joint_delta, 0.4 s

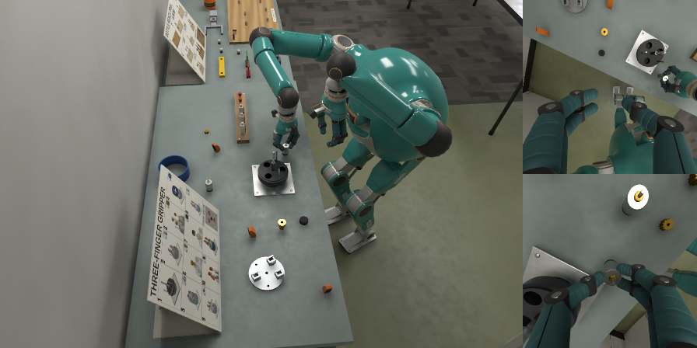R joints 131 51 -88 111 103 -80 -106, 442 -35 59, -1 0 -100, -98 -21 1, 15, tips 0 -15 144, 12 18 145, -12 16 146. L joints 154 75 -81 90 -57 115 -34, 458 218 345, 0 0 -100, 0 -100 0, 33, tips 0 26 145, 12 -25 147, -12 -25 147. Torso joints 333. Base. Camera 1008 862 1153, -29 -57 -77, -89 46 0

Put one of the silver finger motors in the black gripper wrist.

R509503510496513488496486t500520490i500483494m500484494 L500500500500500500500501t500500500i500500500m500500500
